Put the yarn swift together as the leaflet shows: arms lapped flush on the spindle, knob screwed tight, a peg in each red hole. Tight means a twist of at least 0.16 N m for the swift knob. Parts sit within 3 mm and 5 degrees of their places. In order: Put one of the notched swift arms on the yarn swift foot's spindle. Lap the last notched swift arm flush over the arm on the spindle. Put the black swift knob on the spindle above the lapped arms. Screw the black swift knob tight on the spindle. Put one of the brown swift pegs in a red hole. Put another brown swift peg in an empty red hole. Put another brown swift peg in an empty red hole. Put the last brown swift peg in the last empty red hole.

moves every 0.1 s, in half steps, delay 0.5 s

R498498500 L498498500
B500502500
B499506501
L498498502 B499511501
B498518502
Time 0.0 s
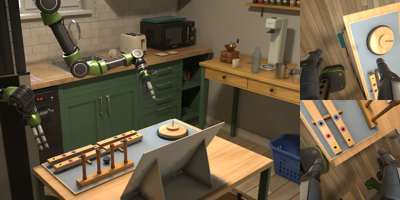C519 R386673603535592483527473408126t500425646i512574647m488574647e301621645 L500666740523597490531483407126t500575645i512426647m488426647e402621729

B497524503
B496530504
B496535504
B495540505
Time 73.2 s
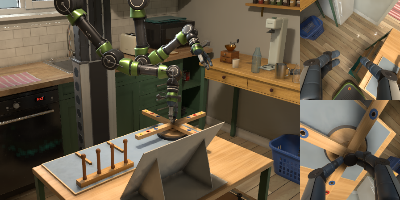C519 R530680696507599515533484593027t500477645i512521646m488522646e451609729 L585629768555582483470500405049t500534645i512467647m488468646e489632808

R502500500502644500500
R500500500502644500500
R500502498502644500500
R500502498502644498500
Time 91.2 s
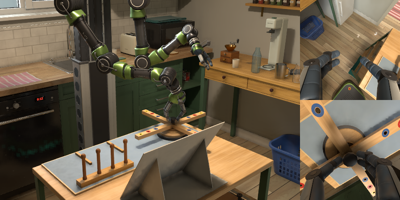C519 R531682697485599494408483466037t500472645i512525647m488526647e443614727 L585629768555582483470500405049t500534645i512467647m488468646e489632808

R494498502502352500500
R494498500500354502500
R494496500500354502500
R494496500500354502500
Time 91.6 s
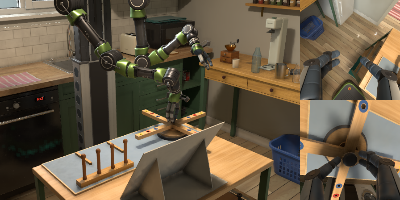C519 R531682697494599484464483408043t500469645i512529647m488529647e449609723 L585629768555582483470500405049t500534645i512467647m488468646e489632808

R494496500500352502500
R494496498500352502500
R494498498500352502500
R496498498500352502500
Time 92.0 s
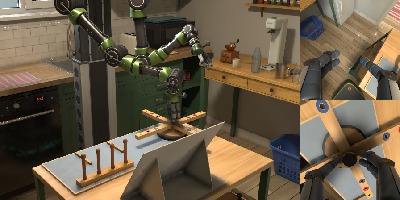C519 R530682697508599485545483412043t500469646i512529647m488529647e456602721 L585629768555582483470500405049t500534645i512467647m488468646e489632808

R496498498498352502500
R498496498498352500500
R498498498498352500500
R498498498498352500500
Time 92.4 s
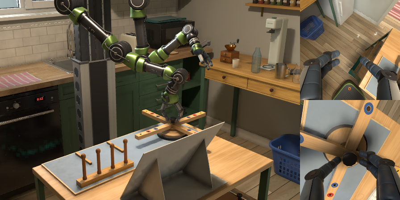C519 R530681696516599496595483475043t500469646i512529647m488529647e460598723 L585629768555582483470500405049t500534645i512467647m488468646e489632808

R498498498498352500500
R498498500498356500500
R500498500498372500500
R500498500498394498500
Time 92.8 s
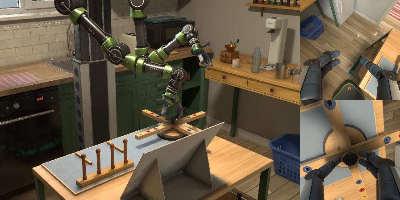C519 R531681696514599509582484555043t500469646i512529647m488529647e457602726 L585629768555582483470500405049t500534645i512467647m488468646e489632808

R498498498498432498500
hold
hold
hold
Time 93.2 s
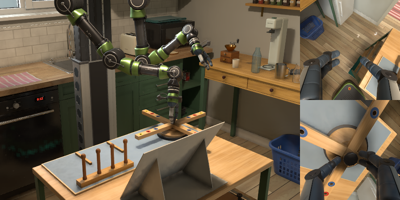C519 R531681696502599516513484598043t500469646i512529647m488529647e450610729 L585629768555582483470500405049t500534645i512467647m488468646e489632808

R498500502
hold
hold
hold
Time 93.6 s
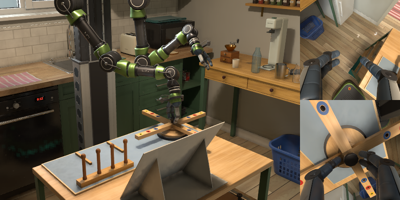C519 R531681696495599514467485593043t500469646i512529647m488529647e446613730 L585629768555582483470500405049t500534645i512467647m488468646e489632808

R496498500t500506500i500495500m500494500
R496498500500502500500
R496498500500504500500t500506500i500495500m500494500
Rt500506500i500495500m500494500
R496498500500504500500t500506500i500495500m500499500
R496498500500508500500t500501500i500498500
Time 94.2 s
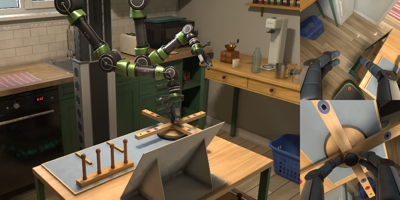C519 R531681696495599514466485593043t500469646i512529647m488529647e446613730 L585629768555582483470500405049t500534645i512467647m488468646e489632808

R496498500500524500500t500506498i500496499m500494498
R496498500500544500500t500511496i500492498m500489497
R496498500500572500500t500513495i500491497m500488496
R494498502500596500500t500513495i500491497
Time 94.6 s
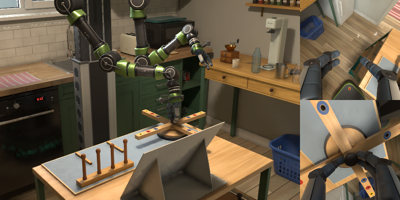C519 R531681696495599514468485593030t500476646i512524647m488524647e446613730 L585629768555582483470500405049t500534645i512467647m488468646e489632808

R494498502500620500500i500490497m500488497
R494498502500638500500t500514495i500490497m500487496
R494498502500648500500
R496496504500650500500
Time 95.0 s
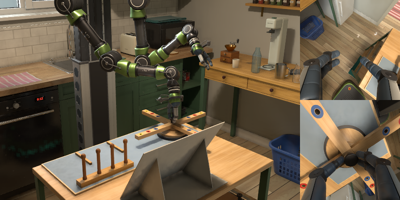C519 R531681696497599515483484597028t500478646i512522647m488523647e446613730 L585629768555582483470500405049t500534645i512467647m488468646e489632808

R496496504500650500500
R498496504500650502500
R498496504500652502500
R498496504502652502500
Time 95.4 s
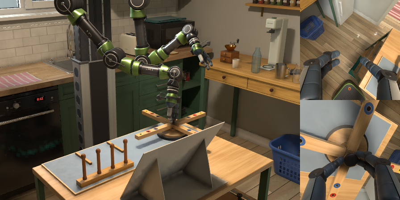C519 R530682696508599514548484586027t500478645i512522646m488522647e452608729 L585629768555582483470500405049t500534645i512467647m488468646e489632808

R498496502502652500500
R500496502502652498500
R500498502502652498500
R502498500502652498500
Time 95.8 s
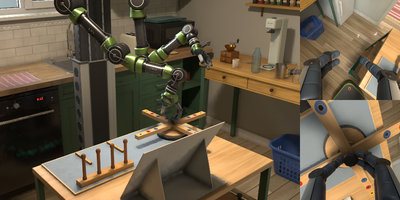C519 R530682697516599503596484521027t500478645i512521646m488522646e458601726 L585629768555582483470500405049t500534645i512467647m488468646e489632808

R502498500502652498500
R502498500502652498500
R502498498502652498500
R502498498502652496500
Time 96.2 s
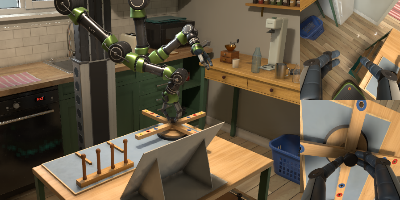C519 R530682697513599489578483440027t500477645i512521646m488522646e460598722 L585629768555582483470500405049t500534645i512467647m488468646e489632808

R500498496500652496500
R500498496500652496500
R500498496500652496500
R498498496500650496500
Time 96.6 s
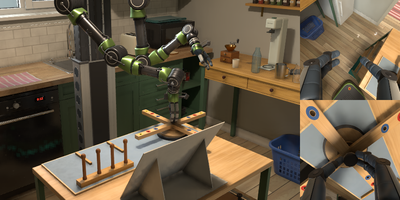C519 R531682697500599483506483402027t500477645i512521646m488522646e454603722 L585629768555582483470500405049t500534645i512467647m488468646e489632808

R498498496500632496500
R498498496498610496500
R498498498498570496500
R498498500498536498500
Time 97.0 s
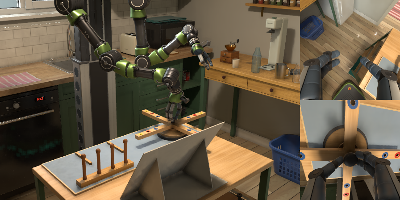C519 R531682697487599489429483432027t500477645i512521646m488521646e447611724 L585629768555582483470500405049t500534645i512467647m488468646e489632808

hold
R498498500
hold
hold
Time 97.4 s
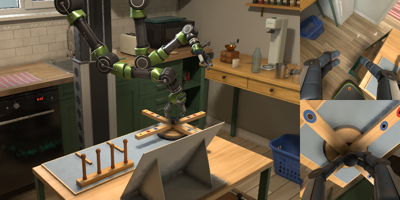C519 R531682696484599500401484497027t500477645i512521646m488521646e442615727 L585629768555582483470500405049t500534645i512467647m488468646e489632808

Rt500508498i500496499m500494499
R496498500500494500500t500499500i500499500m500499500
R496498500500474500500t500498500i500501500m500501500
R496498502500448500500t500497500i500502500m500502500
R496498504500412500500t500497500i500504500m500504500
R496498504500384500500t500495500i500506500m500506500
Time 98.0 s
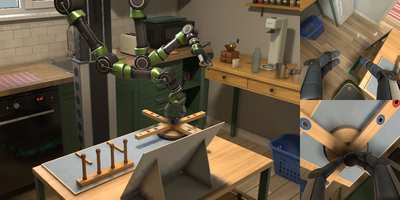C519 R531682696484599501401484506027t500477645i512521646m488522646e442615728 L585629768555582483470500405049t500534645i512467647m488468646e489632808

R496498504500364500500t500495500i500506500
R496498504500356498500t500497500
R496498504502354498500
R496496502502354500500
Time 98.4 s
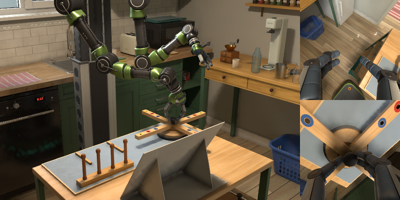C519 R531682696484599499401484495031t500474645i512522646m488523647e442615728 L585629768555582483470500405049t500534645i512467647m488468646e489632808

R496496502502354500500
R494498502502354502500
R492498502502354502500
R492498500500354502500
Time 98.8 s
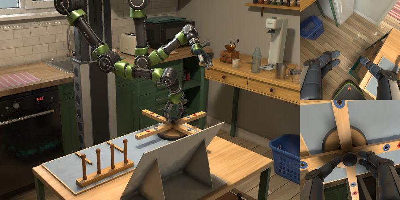C519 R531682697488599488429483432042t500469646i512529647m488529647e445612725 L585629768555582483470500405049t500534645i512467647m488468646e489632808

R492496500500354500500
R494496500500356500500
R494496500500356502500
R494498498500354502500
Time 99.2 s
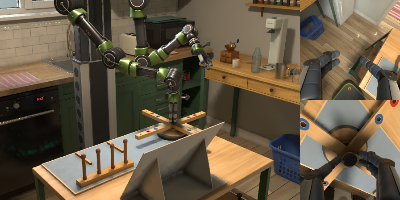C519 R531682697501599483503483401043t500469646i512529647m488529647e452605722 L585629768555582483470500405049t500534645i512467647m488468646e489632808

R494498498500354502500
R496498498500354502500
R496498498498354502500
R498496498498354500500
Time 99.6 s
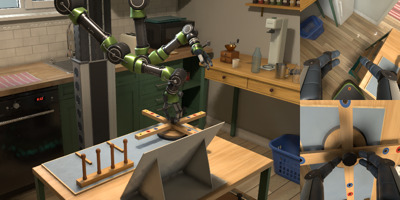C519 R530682696513599489575483436043t500469646i512529647m488529647e458599721 L585629768555582483470500405049t500534645i512467647m488468646e489632808

R496498498498354500500
R498498500498354500500
R498498498498354500500
R500498500498358500500
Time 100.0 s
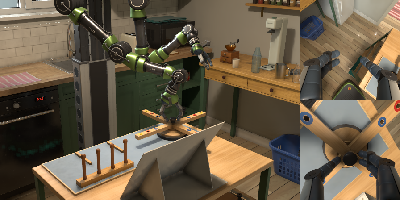C519 R530682696517599502598483512043t500469646i512529647m488529647e460599724 L585629768555582483470500405049t500534645i512467647m488468646e489632808

R500498498498374500500
R500498500498396498500
R498498498498432498500
R498498500
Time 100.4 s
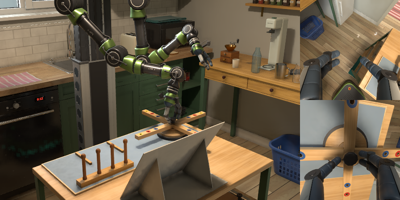C519 R531682696509599514557483581043t500469646i512529647m488529647e454606728 L585629768555582483470500405049t500534645i512467647m488468646e489632808

hold
hold
hold
Rt500504500i500496500m500495500
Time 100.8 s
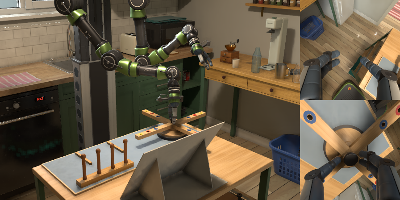C519 R531682696497599516487484598043t500469646i512529647m488529647e448612730 L585629768555582483470500405049t500534645i512467647m488468646e489632808

R496498500500502500500t500505500i500495500
R496498500500504500500t500505500i500495500m500494500
R496498500500506500500t500505500i500495500m500494500
Rt500505500i500495500m500494500
R498498500500508500500t500505500i500495500m500500499
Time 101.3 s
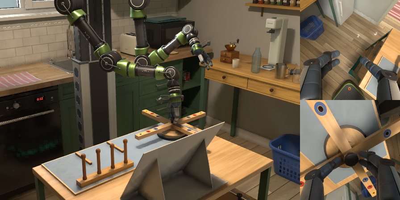C519 R531682696496599515472485595043t500469646i512529647m488529647e446613730 L585629768555582483470500405049t500534645i512467647m488468646e489632808

R496498500500522500500t500502500i500498500m500497499
R496498500500540500500t500507497i500495498m500492497
R496500500500568500500t500510496i500492497m500489497
R494500502500594500500
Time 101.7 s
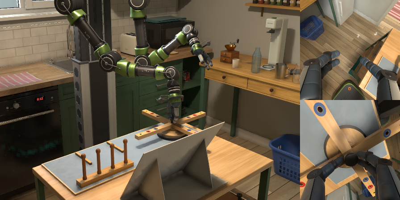C519 R531682696496599515473485595032t500475645i512524647m488524647e446613730 L585629768555582483470500405049t500534645i512467647m488468646e489632808

R494498502500616500500t500510497i500492498m500489498
R494498502500632500500t500511496i500491497m500488497
R494498502500640500500t500513496i500490497
R494498502500644500500t500514495m500488496
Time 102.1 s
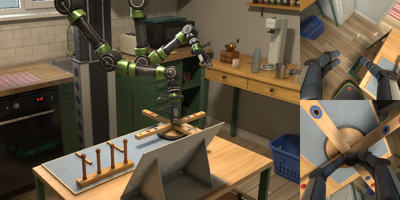C519 R531682696498599515484484597029t500477646i512523647m488523647e447612730 L585629768555582483470500405049t500534645i512467647m488468646e489632808

R496498502500646502500
R496498504500646502500
R496496504500646502500
R498498504502644500500
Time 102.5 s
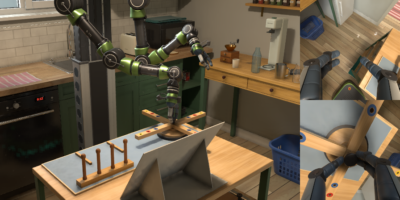C519 R530682696507599515541484590027t500477645i512522646m488522647e452608729 L585629768555582483470500405049t500534645i512467647m488468646e489632808

R498498502502644500500
R500498502502646500500
R500498502502646500500
R500498502502646498500
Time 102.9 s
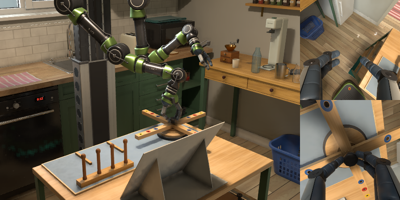C519 R530682697516599504594484531027t500477645i512521646m488522646e458601725 L585629768555582483470500405049t500534645i512467647m488468646e489632808

R500498500502646498500
R502498500502646498500
R502498500502646498500
R502498498502646496500
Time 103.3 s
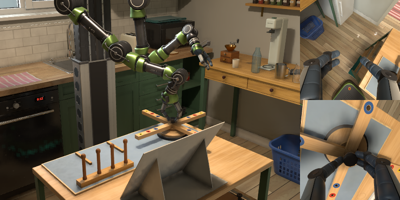C519 R530682697514599491587483453027t500477645i512521646m488521646e460598722 L585629768555582483470500405049t500534645i512467647m488468646e489632808

R500498498500646496500
R500498498500646496500
R500498496500646498500
R500498496500642496500
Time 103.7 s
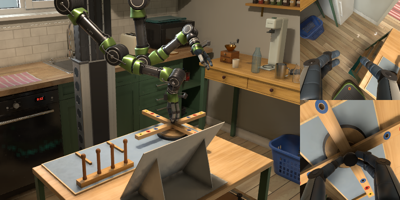C519 R531682697503599484524483404027t500477645i512521646m488521646e455603721 L585629768555582483470500405049t500534645i512467647m488468646e489632808

R500498496500626496500
R498498496498606496500
R498498498498582496500
R498498498498562498500
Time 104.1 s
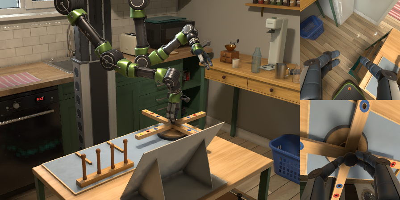C519 R531682697490599486446483418027t500477645i512521646m488521646e448610724 L585629768555582483470500405049t500534645i512467647m488468646e489632808

R498498500500542498500
R498498502500526500500
Ri500494498m500487496
hold
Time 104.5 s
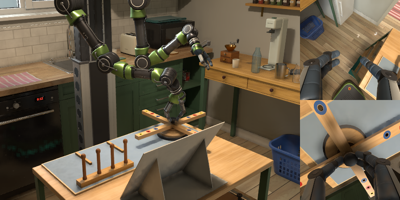C519 R531682697484599496404484476027t500477645i512520646m488521646e443614727 L585629768555582483470500405049t500534645i512467647m488468646e489632808

hold
hold
hold
R496498504t500507498i500497499m500493498
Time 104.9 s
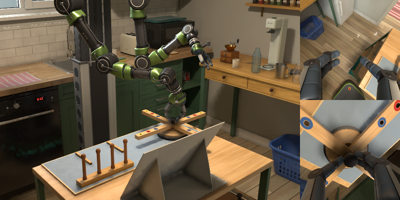C519 R531682696485599501401485504026t500477644i512519646m488523647e442615728 L585629768555582483470500405049t500534645i512467647m488468646e489632808

R496496504t500499500i500499500m500499500
R496494504t500498500i500501500m500501500
R498490504t500498500i500503500m500503500
R498476502t500497500i500504500m500504500
R496460500t500495500i500507500m500506500
R486442488498494496500i500507500
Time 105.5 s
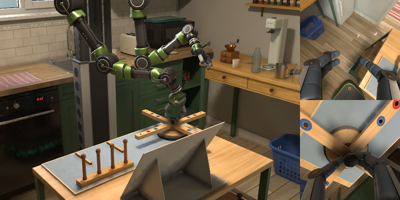C519 R531682696484599501401484506027t500477645i512520646m488523647e442615728 L585629768555582483470500405049t500534645i512467647m488468646e489632808

R474434474496484494500
R451438449494468488500t500498501
R431448425492452480500
R412462406486444472500
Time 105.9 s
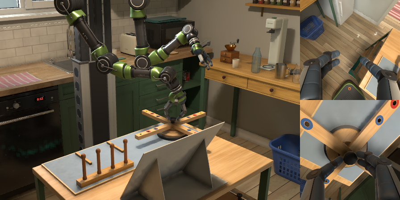C519 R531680697484599501401484506034t500474645i512523646m488526647e442615728 L585629768555582483470500405049t500534645i512467647m488468646e489632808

R404468398481442466500
R402472396473444460500
R402474394469448457500
R402474394461456451500
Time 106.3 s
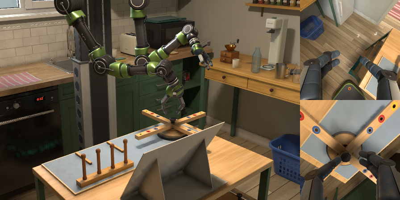C519 R527670691489599497401489496043t500469645i512530646m488530647e438618728 L585629768555582483470500405049t500534645i512467647m488468646e489632808

R400476394455464449500
R400476394447472447500
R400478394441480445500
R402478396435488447500
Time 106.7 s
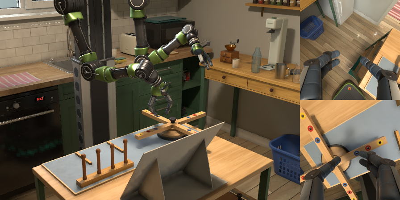C519 R512664674511598485407505464044t500469646i512530646m488530647e423624726 L585629768555582483470500405049t500534645i512467647m488468646e489632808

R402480396429496447500
R404480396423506451500
R406482396419514455500
R408482398417524461500
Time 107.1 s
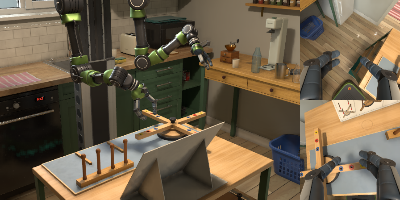C519 R497660656543584468420519442044t500469646i512530646m488530647e407629730 L585629768555582483470500405049t500534645i512467647m488468646e489632808

R414482404421530467500
R429486423434528477500
R447490445452524485500
R469494469472514492500
